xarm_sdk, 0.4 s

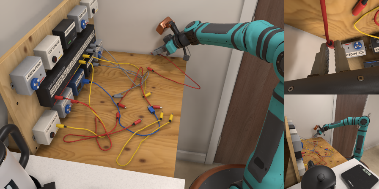R 295 -647 71, 66 -44 -60, 55 84 0, 12. Camera 555 428 738, -13 -75 -65, -98 18 -1
arm.set_servo_cartesian([295.4, -647.3, 70.8, -179.6, 52.9, 147.0])
arm.set_gripper_position(91)

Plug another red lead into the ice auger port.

arm.set_servo_cartesian([363.3, -680.0, 73.5, -179.9, 53.2, 156.2])
arm.set_gripper_position(4)
